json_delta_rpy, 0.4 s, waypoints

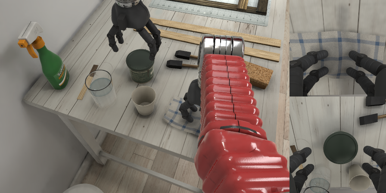R 728 -217 123, 0 0 -100, -100 0 0, 97, tips 18 -57 147, 18 56 147, -18 57 147, -18 -57 147. L 496 -114 26, 0 0 -100, -100 5 0, 37, tips 18 28 146, 18 -26 146, -18 -26 146, -18 25 146. Camera 495 198 561, 27 -50 -82, -93 -37 -8

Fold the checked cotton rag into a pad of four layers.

{"right": {"position": {"x": 0.2, "y": -1.0, "z": 0.3}, "rotation": {"roll": 0.2, "pitch": -0.6, "yaw": 0.0}, "thumb": {"thumb_x": 0.0, "thumb_y": -0.2, "thumb_z": 0.0}, "index": {"index_x": 0.0, "index_y": 0.4, "index_z": 0.0}, "middle": {"middle_x": 0.0, "middle_y": 0.4, "middle_z": -0.1}, "ring": {"ring_x": 0.0, "ring_y": -0.3, "ring_z": 0.0}}, "left": {"position": {"x": 0.0, "y": -0.1, "z": -14.0}, "rotation": {"roll": 0.0, "pitch": -0.1, "yaw": 0.0}, "grip": 0.33, "thumb": {"thumb_x": 0.0, "thumb_y": 1.2, "thumb_z": 1.3}, "index": {"index_x": 0.0, "index_y": -4.2, "index_z": 1.2}, "middle": {"middle_x": 0.0, "middle_y": -2.7, "middle_z": 1.1}, "ring": {"ring_x": 0.0, "ring_y": 4.2, "ring_z": 1.2}}}
